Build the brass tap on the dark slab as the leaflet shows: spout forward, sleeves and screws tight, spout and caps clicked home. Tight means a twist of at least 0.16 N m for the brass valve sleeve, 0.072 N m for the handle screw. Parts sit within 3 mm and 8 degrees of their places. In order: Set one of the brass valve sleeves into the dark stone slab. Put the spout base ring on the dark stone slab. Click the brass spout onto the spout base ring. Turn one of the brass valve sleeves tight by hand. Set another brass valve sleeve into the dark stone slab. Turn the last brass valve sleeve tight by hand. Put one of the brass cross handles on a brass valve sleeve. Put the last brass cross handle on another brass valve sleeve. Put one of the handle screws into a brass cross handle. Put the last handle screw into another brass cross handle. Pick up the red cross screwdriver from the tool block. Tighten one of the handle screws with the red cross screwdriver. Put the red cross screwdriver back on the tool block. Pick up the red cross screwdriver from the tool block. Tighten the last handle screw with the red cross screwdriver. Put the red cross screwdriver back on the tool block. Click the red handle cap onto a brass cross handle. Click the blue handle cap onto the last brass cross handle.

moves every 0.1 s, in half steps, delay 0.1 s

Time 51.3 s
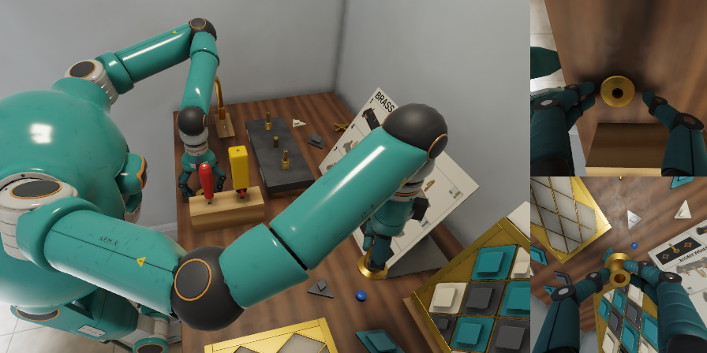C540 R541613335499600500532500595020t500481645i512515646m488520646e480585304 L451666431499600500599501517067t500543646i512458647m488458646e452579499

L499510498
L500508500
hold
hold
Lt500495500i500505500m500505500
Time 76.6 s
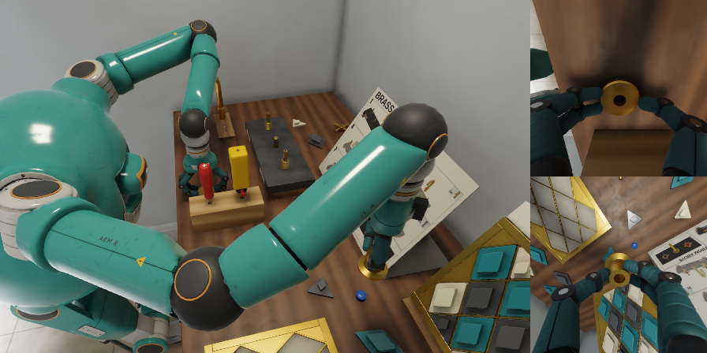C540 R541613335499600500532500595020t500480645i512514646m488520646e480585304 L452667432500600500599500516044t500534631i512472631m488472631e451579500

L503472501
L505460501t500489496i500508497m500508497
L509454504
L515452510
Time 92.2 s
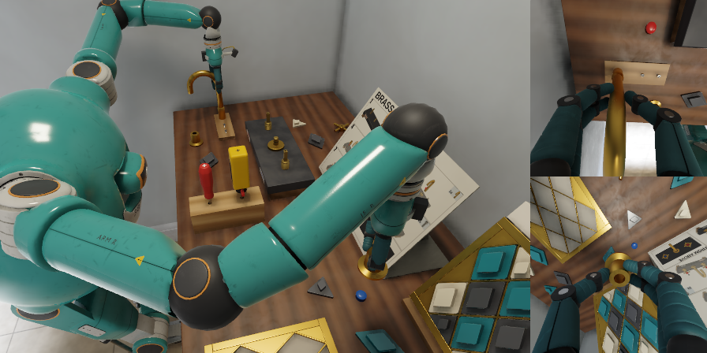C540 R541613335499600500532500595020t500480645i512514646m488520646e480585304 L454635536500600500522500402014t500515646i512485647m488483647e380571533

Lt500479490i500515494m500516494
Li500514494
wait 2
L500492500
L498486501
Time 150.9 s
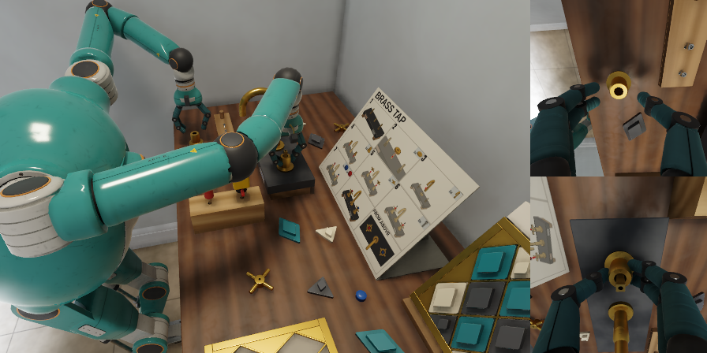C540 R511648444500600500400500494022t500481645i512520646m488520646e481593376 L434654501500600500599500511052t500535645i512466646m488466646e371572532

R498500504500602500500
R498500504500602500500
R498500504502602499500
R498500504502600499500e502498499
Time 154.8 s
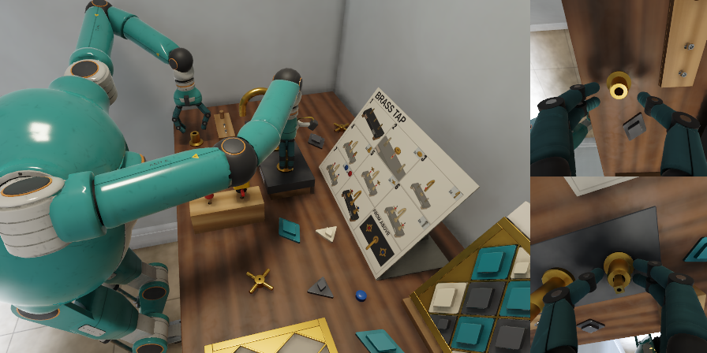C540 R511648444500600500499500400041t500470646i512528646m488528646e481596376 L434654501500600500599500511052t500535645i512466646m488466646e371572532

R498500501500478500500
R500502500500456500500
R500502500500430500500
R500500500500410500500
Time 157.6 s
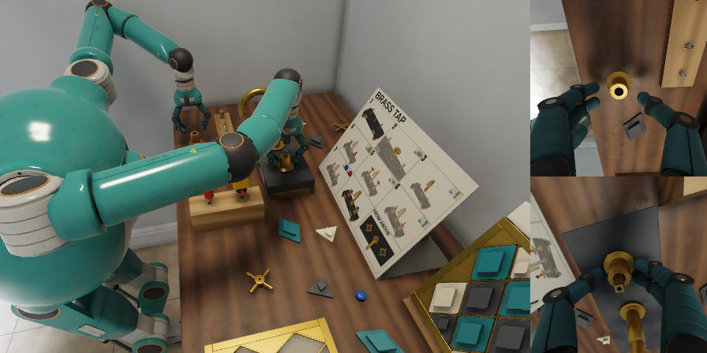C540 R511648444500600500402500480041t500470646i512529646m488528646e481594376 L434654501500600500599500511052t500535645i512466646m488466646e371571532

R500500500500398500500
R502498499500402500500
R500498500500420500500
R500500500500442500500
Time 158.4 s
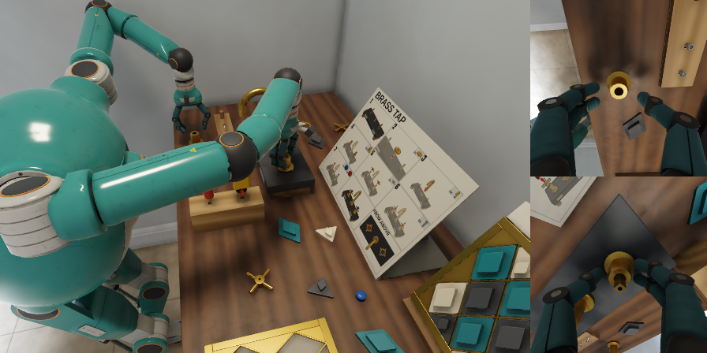C540 R511648444500600500450500414041t500470646i512528646m488528646e481593376 L434654501500600500599500511052t500535645i512466646m488466646e371572532

Rt500505500i500495500m500496500
Rt500505500
Rt500505500i500495500m500496500
Rt500505500i500495500m500496500
Rt500505500m500496500
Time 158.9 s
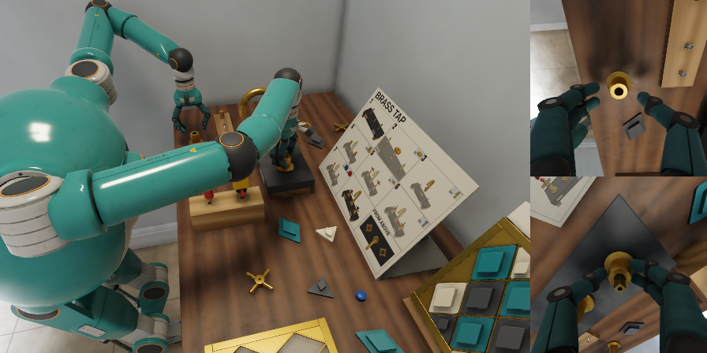C540 R511648444500600500450500414030t500476646i512523646m488524646e481593376 L434654501500600500599500511052t500535645i512466646m488466646e371572532

Rt500505500i500495500m500496500
Rt500500499i500500501m500496501
R500500500500504500500t500501500i500499500m500501501
R500502500500522500500t500508497i500495498m500496499
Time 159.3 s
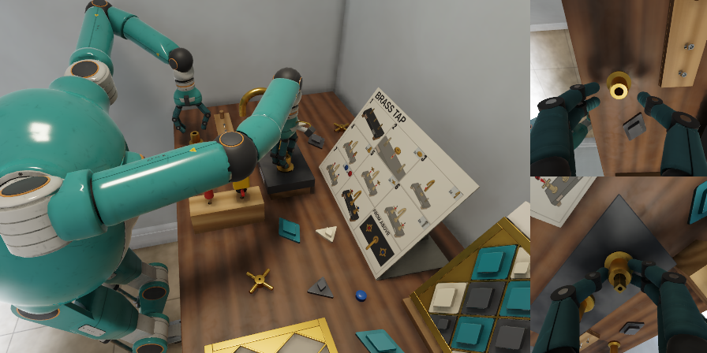C540 R511648444500600500449500414026t500478646i512521647m488521647e481593376 L434654501500600500599500511052t500535645i512466646m488466646e371572532

R500502500500544500500t500515495i500490496m500492496
R500502500500570500500t500517494i500488496m500489496e500496500
R500502500500590500500
R498500501500600500500
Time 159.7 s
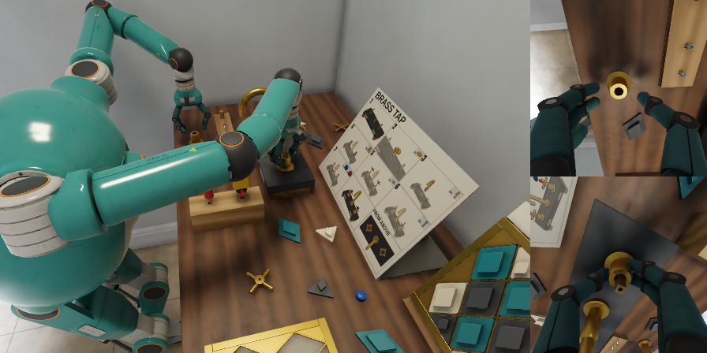C540 R511648444500600500414500449022t500480645i512520646m488520646e481593376 L434654501500600500599500511052t500535645i512466646m488466646e371572532

R498500501500602500500i500488496m500489496
R498502501500602500500t500517493i500487496m500488496
R497500502500602500500e500498500
R497500502500602500500
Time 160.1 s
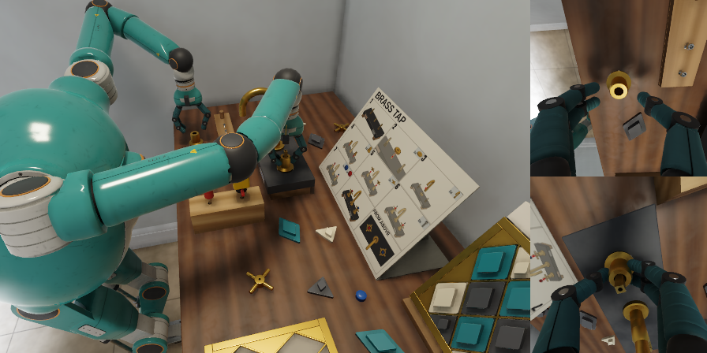C540 R511648444500600499403500523022t500480645i512519646m488520646e481594376 L434654501500600500599500511052t500535645i512466646m488466646e371572532

R498500504500602500500
R498500504502602499500
R499502503502600499500e502498499
R499502503502602499500
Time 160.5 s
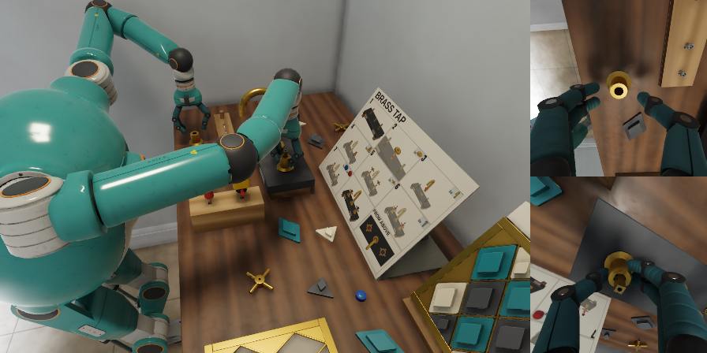C540 R511648444500600499445501584022t500480645i512519646m488520646e481594376 L434654501500600500599500511052t500535645i512466646m488466646e371572532

R500500504502604499500
R506500506502604499500i500492497
R505500504500604500500
R506500503502604499500e499498503
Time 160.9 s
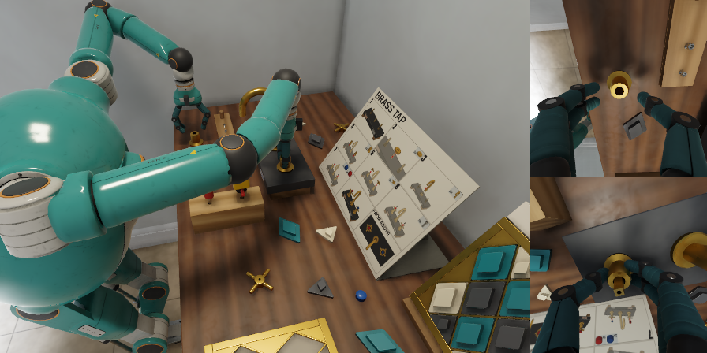C540 R510648444500600499518501598021t500479645i512513645m488521646e481595376 L434654501500600500599500511052t500535645i512466646m488466646e370572532

R508500502501604497500t500519493i500497499m500486495
R512498500501604497500i500501500m500485495
R515498498501604497500
R516500495499606498500i500503501m500483494e500498500
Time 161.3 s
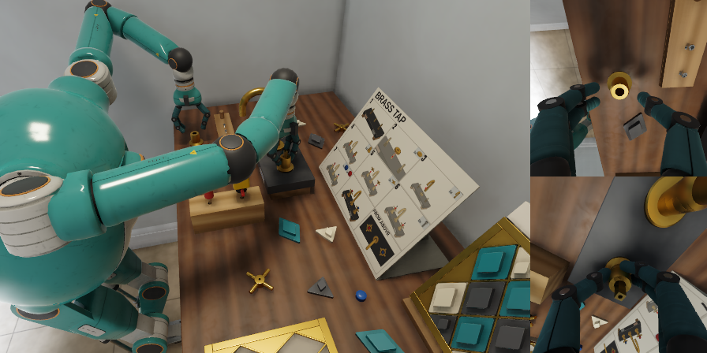C540 R509648445500600500581500558018t500481645i512511644m488522646e481595376 L434654501500600500599500511052t500535645i512466646m488466646e371572532

R513500495500606500500
R513500490499604498500
R509500488499604498500i500501501m500479493
R509500488499606498500e501498495
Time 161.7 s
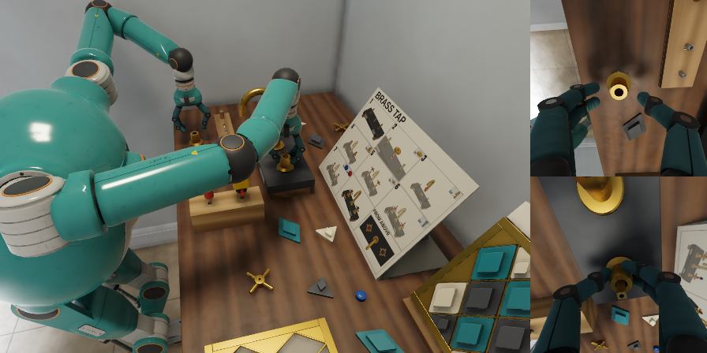C540 R510648446500600501599500485016t500483645i512510644m488524647e481596377 L434654501500600500599500511052t500535645i512466646m488466646e370572532

R508500486498604501500
R504500484498606501500i500499499m500482495
R500500484498608501500
R497498483497604502500
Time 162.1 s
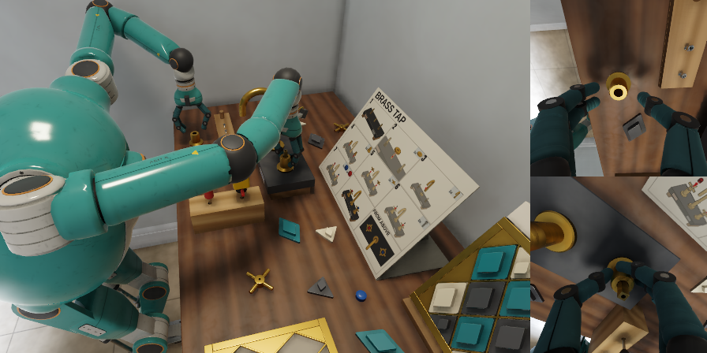C540 R512648446501600501561500421012t500485644i512502641m488526647e481596377 L434654501500600500599500511052t500535645i512466646m488466646e371572532

R492498486498602501500e505500492
R489498486498584501500t500515494i500506503m500480495
R487498489499560503500
R488500491499534503500
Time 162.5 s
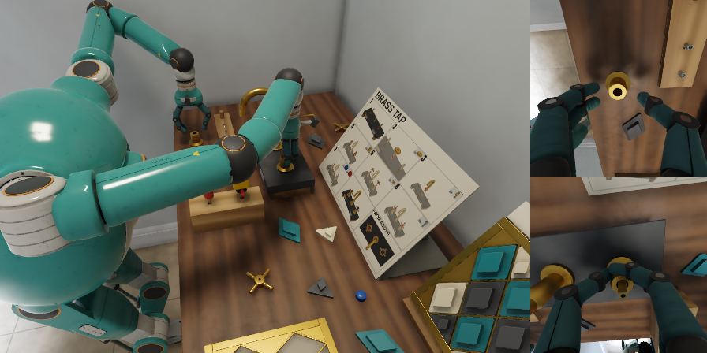C540 R513648445501600500504500400009t500484645i512495637m488525648e481596377 L434654501500600500599500511052t500535645i512466646m488466646e371572532

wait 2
Rt500512495i500509505m500485496
Rt500504499i500503502m500495499
Rt500499500i500501500m500501500
Rt500498500i500503501m500502500
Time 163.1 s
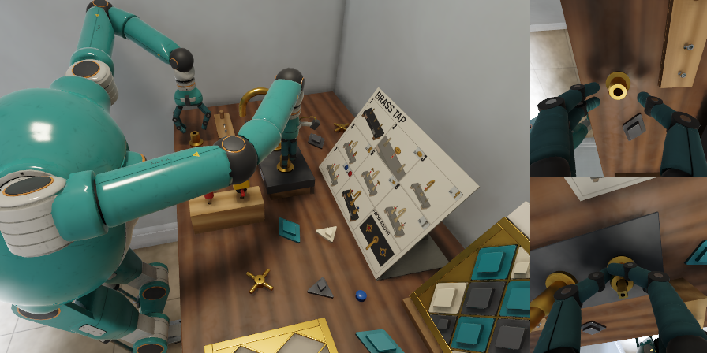C540 R512648445501600500499500400009t500483645i512493636m488525648e481596377 L434654501500600500599500511052t500535645i512466646m488466646e371572532

Rt500498499i500506501m500504500
Rt500498499i500509503m500505500
Rt500490499i500529509m500509499
Rt500488500i500536513m500504499
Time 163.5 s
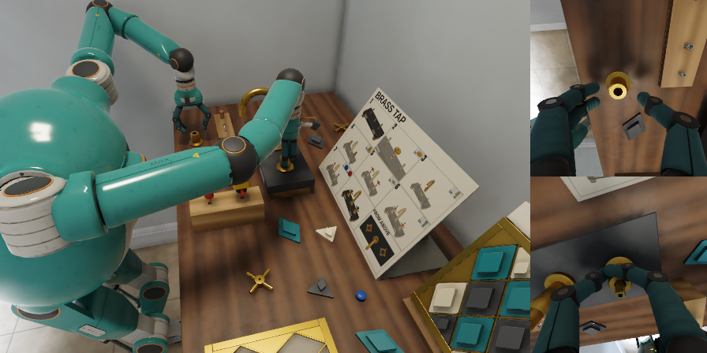C540 R513648445500600500499500400014t500479645i512491633m488529648e481596377 L434654501500600500599500511052t500535645i512466646m488466646e371572532

Rt500492500i500549513m500500499
Rt500498500i500552512m500497499
Ri500556511
Ri500559509m500498500
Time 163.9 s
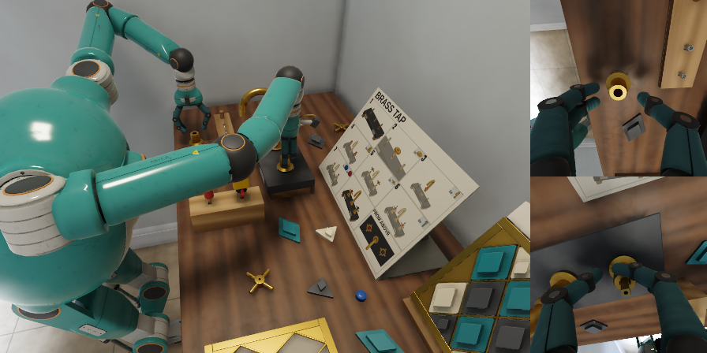C540 R513647446501600501499501400030t500469645i512502636m488532647e480595378 L434654501500600500599500511052t500535645i512466646m488466646e371572533

Ri500565507m500497500
R484514484i500566506m500496500
R484516484497496502500i500566505m500495499
R483516482497472502500i500566505m500493499
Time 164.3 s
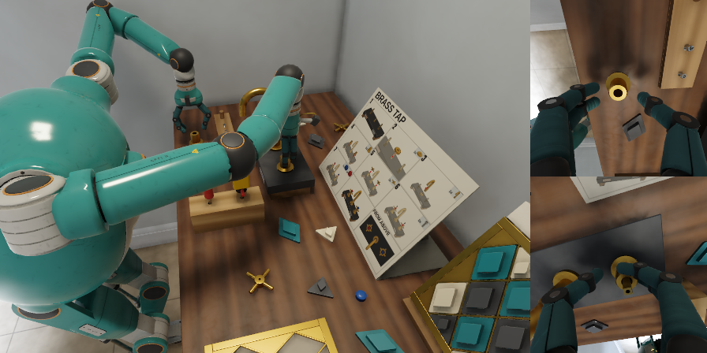C540 R513646447502600501500501400033t500470645i512506638m488533647e480595378 L434655501500600500599500511052t500535645i512466646m488466646e371572532

R483516480496446505500i500566505
R485518479496434505500i500565504m500491498
R490520478497438502500m500491498
R493520476498464504500m500490498
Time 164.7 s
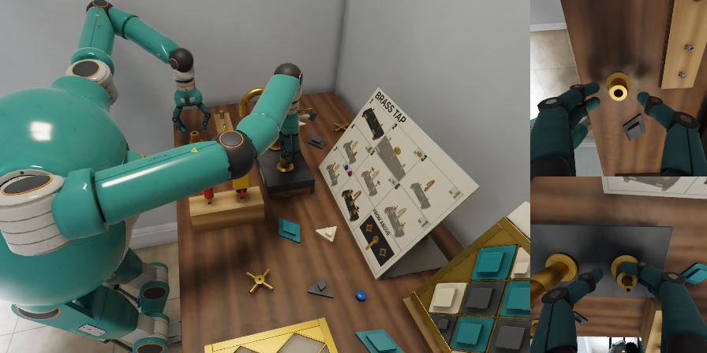C540 R511646448502600501540500408036t500470645i512514641m488533647e480595378 L434654501500600500599500511052t500535645i512466646m488466646e371572532

R497520479498488504500i500546500
R501498497i500482501m500501500
Ri500465503m500504501
Ri500467501m500505501
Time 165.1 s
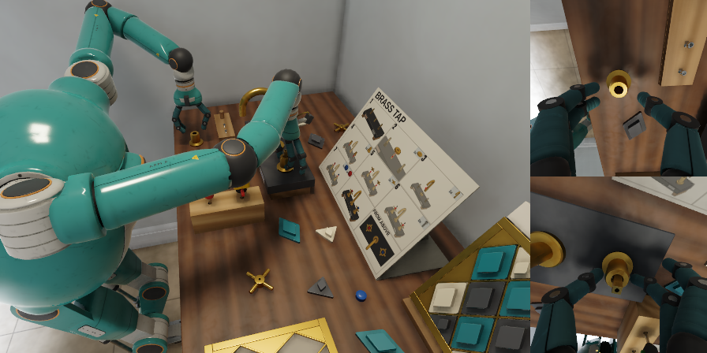C540 R511648444501600500550499413053t500470645i512555647m488525646e481597376 L434654501500600500599500511052t500535645i512466646m488466646e371572532

Ri500482499
Ri500492499
Rt500503501m500496500
Rt500504501i500495500m500495500
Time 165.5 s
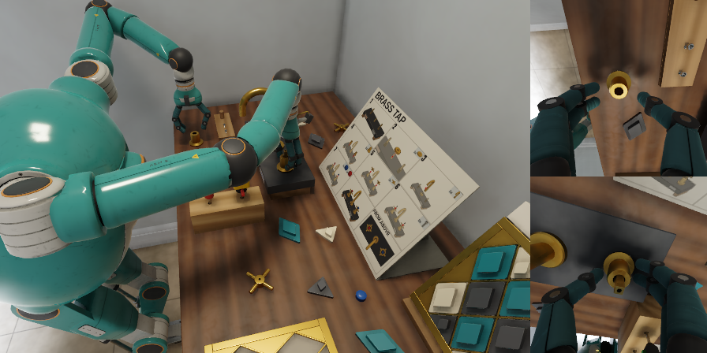C540 R511648444500600500550500413042t500470645i512530647m488529647e481597376 L434654501500600500599500511052t500535645i512466646m488466646e371572532

Rt500504500i500495500m500495500
Rt500505500i500495500m500495500
Rt500505500i500495500m500495500
Rt500505500i500495500m500495500
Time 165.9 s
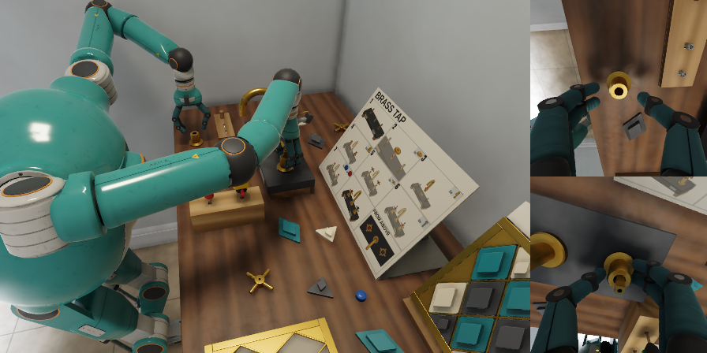C540 R511648444500600500550499413031t500475646i512525647m488523647e481597376 L434654501500600500599500511052t500535645i512466646m488466646e371572532

Rt500505500i500495500m500495500
Rt500500499i500495500m500500499
Rt500499500i500495500
Rt500503499i500499499m500498499
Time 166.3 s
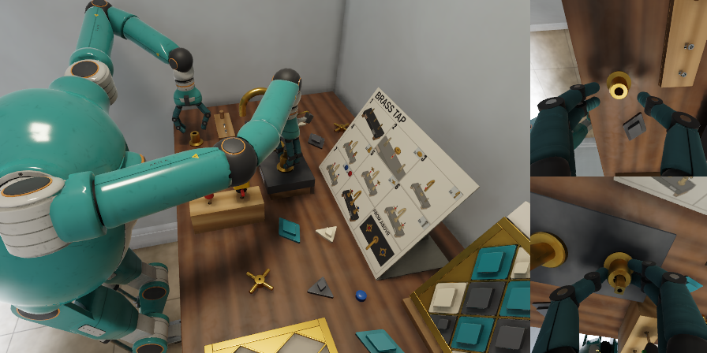C540 R511648444501600500550499413027t500476646i512520647m488521646e481597376 L434654501500600500599500511052t500535645i512466646m488466646e371572532

Rt500514496i500493498m500490498
Rt500522492i500487495m500484495
Ri500486495m500483495
R500500500500502500500t500520492i500486495
R500500500500510500500
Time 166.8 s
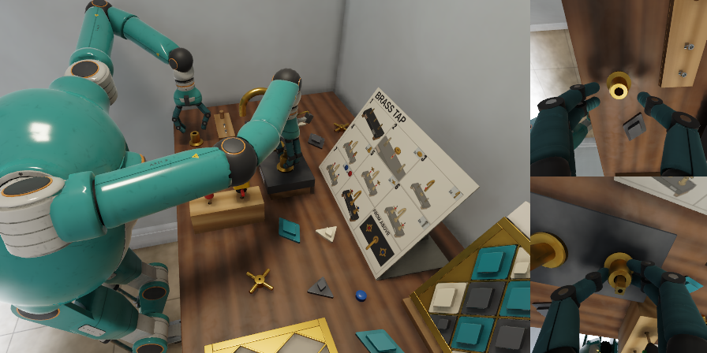C540 R511648445500600500550499413023t500480645i512519646m488520646e481597376 L434654501500600500599500511052t500535645i512466646m488466646e371572532

R500498500500518500500
R500498500500520500500
R500500500500522500500t500522490i500485494m500481493e501494497
R500500500500522500500t500524489i500483493m500480492
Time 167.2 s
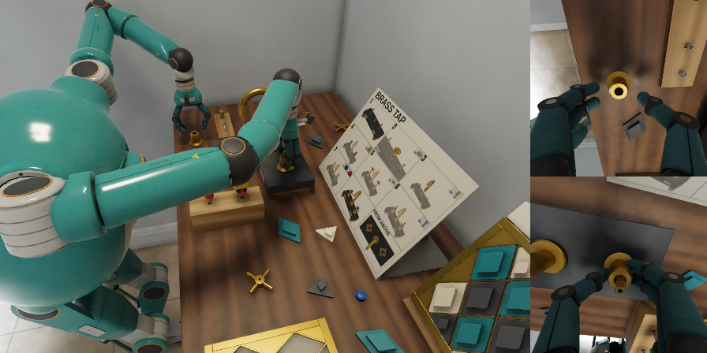C540 R511648445500600499538499408022t500480645i512519646m488520647e481596376 L434654501500600500599500511052t500535645i512466646m488466646e371572532

R500500500500520500500t500527487i500481492m500478491
R500500500500514500500t500526487
hold
Rm500477491
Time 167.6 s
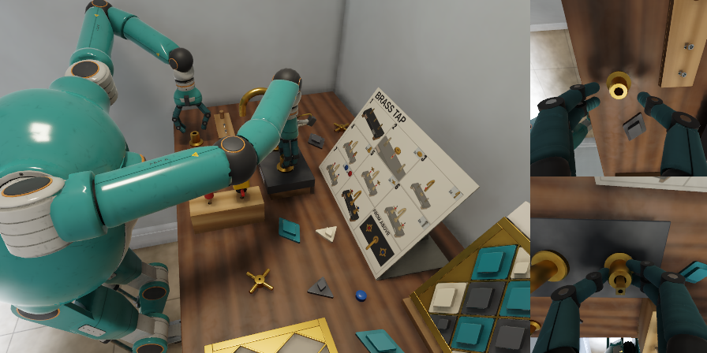C540 R511648445501600499528499404021t500481645i512518646m488520647e481596377 L434654501500600500599500511052t500535645i512466646m488466646e371572532

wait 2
L499504498i500501500m500501500
Rt500520492i500486495m500483494 L501508497
Rt500507498i500495499m500494499 L501508497t500496500i500503500m500503500
Rt500499500i500501500m500501500 L501508497t500498500i500502500m500502500
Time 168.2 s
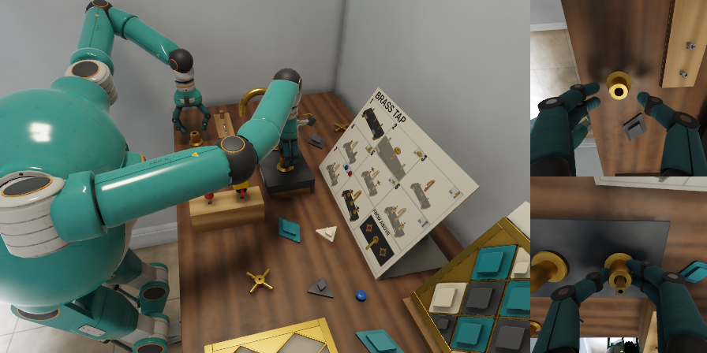C540 R511648445501600499528499404021t500480645i512518646m488520647e481596377 L434655500500600500599500511052t500535645i512466646m488466646e371572533

Rt500498500i500502500m500502500 L501512497t500497500i500503500m500503500
R499498498t500497500i500503500m500503500 L502514499500498500500t500500501i500500501m500500501
R500494500t500497500i500504500m500504500 L503514501i500501500m500501500
R500488500t500497500i500504500 L502514499t500499500
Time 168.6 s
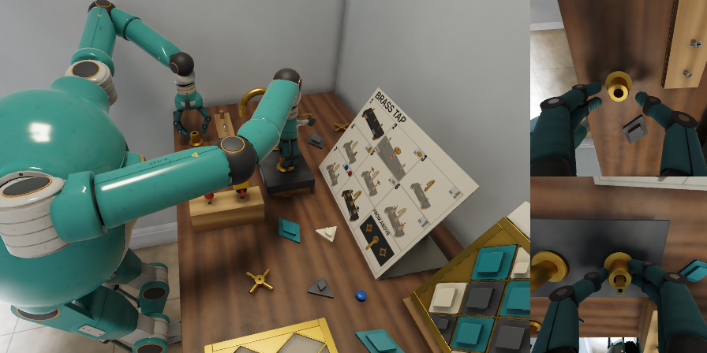C540 R511648444500600499527499404028t500477645i512521646m488523647e481596376 L434658500500600500599500511048t500533645i512468647m488468647e373572533

R500480500500502500500t500491500i500509500m500508500 L500514500t500499500
R500474500500504500500t500496500i500504500m500503500 L500514500
R498464501500506500500t500493500i500507500m500506499 L500514500
R501456502500506500500t500497500i500504500m500503499 L500512500
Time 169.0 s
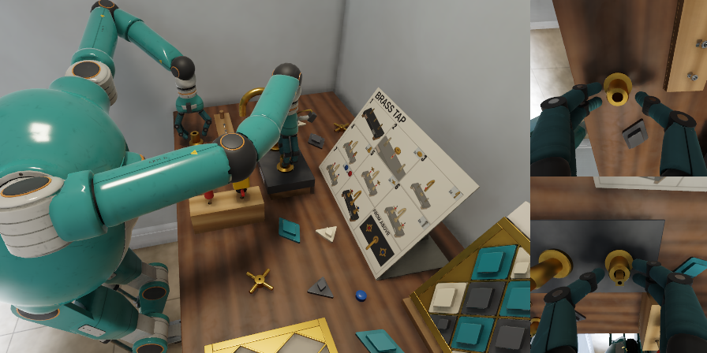C540 R511643445500600499525499403040t500470646i512528646m488528647e481593377 L434661500500600500599500512046t500532646i512469647m488469647e375572533

R500456500500508500500t500496500i500505500m500504500 L500510500
R500462500500512500500t500497500i500504500m500504500 L500508500
R501468495500522500500t500497500
R504474491500532500500t500497500i500503500m500503500
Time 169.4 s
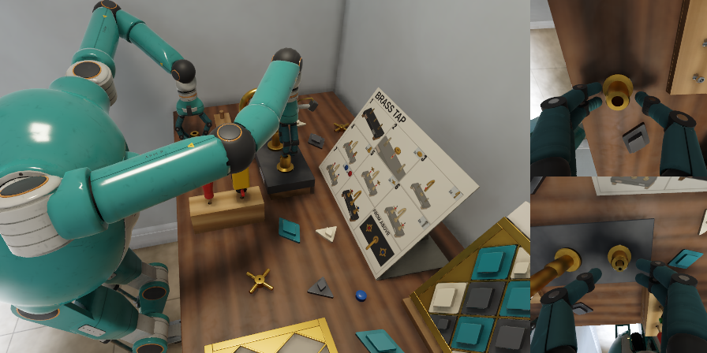C540 R511634444500600499517499401049t500466646i512533646m488533647e481588377 L434663500500600500599500512046t500532646i512469647m488469647e376573533

R506480483500534500500
R505484476500534500500
R503490477500528500500t500499500m500501500
R502496483500518500500
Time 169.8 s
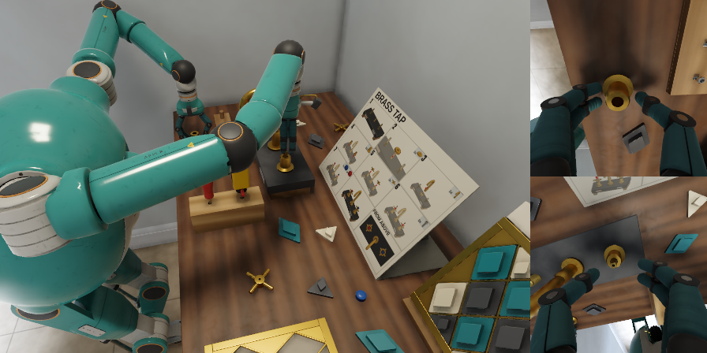C540 R512630440501600500492500400054t500464645i512535646m488535647e482588373 L434663500500600500599500512046t500532646i512469647m488469647e376573533

R499498491500510500500e505494488
hold
hold
hold
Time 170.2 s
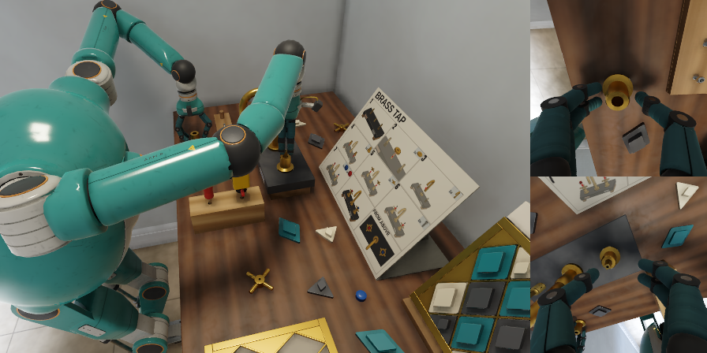C540 R512629439501600500485500401054t500464645i512535646m488535647e483587372 L434663500500600500599500512046t500532646i512469647m488469647e376573533

L499500503
Lt500495500i500504500m500504500
R500500500 Li500505500m500505500
Lt500495500i500505500m500505500
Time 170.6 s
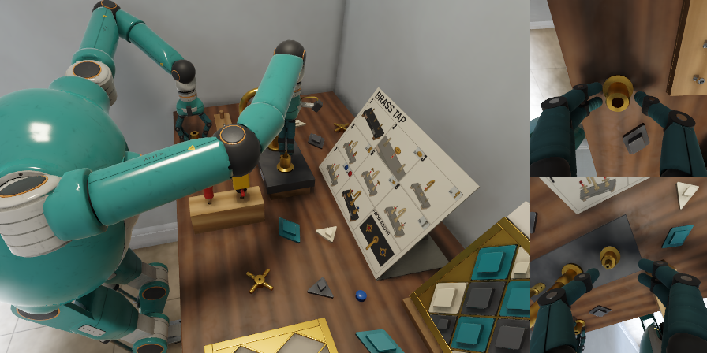C540 R512629439501600500485500401054t500464645i512535646m488535647e483587372 L434663500500600500599500512040t500529646i512471647m488471647e375573533

Lt500495500i500505500m500505500
Lt500495500i500505500m500505500
Lt500495500i500505500m500505500
Lt500495500i500505500m500505500
